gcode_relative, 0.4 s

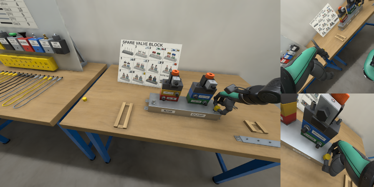R 459 -434 61, -4 6 -100, 97 -25 -5, 10, tips 18 29 107, 18 62 108, 6 45 63, -10 43 56, -22 42 51. L 269 330 301, -1 0 -100, -86 50 1, 55, tips 15 -12 124, 24 -81 125, 6 -82 126, -9 -40 66, -22 -39 59. Base. Camera 183 -10 429, 76 -10 -65, -11 -99 2

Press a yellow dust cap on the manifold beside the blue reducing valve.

T1 G91 G1 X-0.3 Y-0.8 Z0.3 A0.0 B0.0 C0.0 S20.2
T1 M100 (thumb) -0.7 -9.3 0.3
T1 M100 (index) -1.2 10.1 -0.9
T1 M100 (middle) 0.0 -0.8 3.4
T1 M100 (ring) 0.1 -2.3 3.1
T1 M100 (little) 0.4 -1.2 1.8
